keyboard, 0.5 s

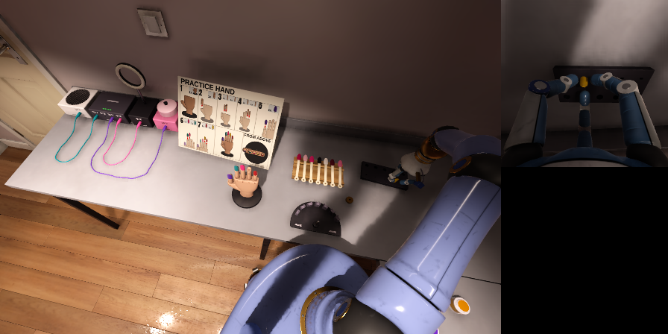R 579 777 413, -1 100 0, -69 0 73, 23, tips 0 -20 147, 17 10 147, -17 10 146. Base. Head 33 59. Camera 825, 0 86 51, 100 0 0

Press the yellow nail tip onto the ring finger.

> x14 thumb 0 8 0 index -7 -3 0 middle 5 -3 0
